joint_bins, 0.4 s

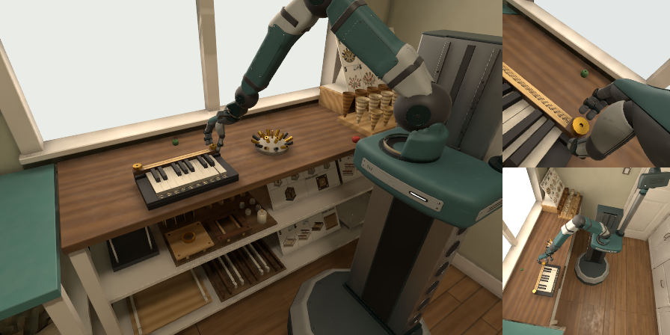R joints 63 44 104 -7 23, 357 -532 71, 25 4 -97, 15 -99 0, 43, tips 15 18 124, 24 75 125, 6 76 125. Torso joints 648. Base. Camera 715 357 574, -42 -73 -54, -86 50 0

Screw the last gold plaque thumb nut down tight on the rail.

125 129 120 141 77 113 128 128 128 128 128 128 128 128 128 128 128 128 128
